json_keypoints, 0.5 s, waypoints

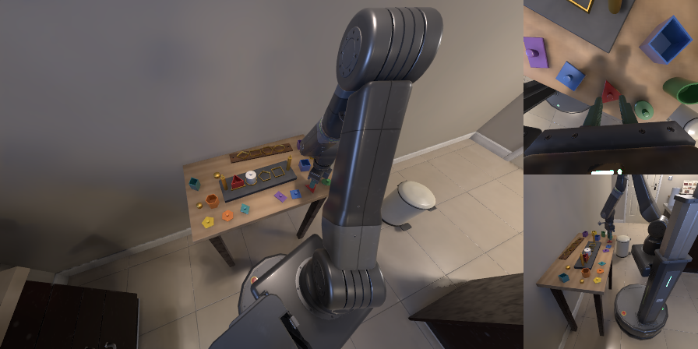R 331 293 867, 0 0 -100, 95 32 0, 30. Base. Head 54 52. Camera -126 63 1519, 35 50 -79, 81 -58 0
{"arm": {"points": [330.9, 293.5, 987.2, 307.0, 285.1, 867.3, 354.0, 301.1, 867.1]}, "base": [0.0, 0.0, 0.000], "head": [0.950, 0.915]}

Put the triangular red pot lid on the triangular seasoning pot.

{"arm": {"points": [329.1, 294.5, 965.0, 305.2, 286.2, 845.1, 352.2, 302.1, 845.0]}, "base": [0.2, -0.1, 0.000]}
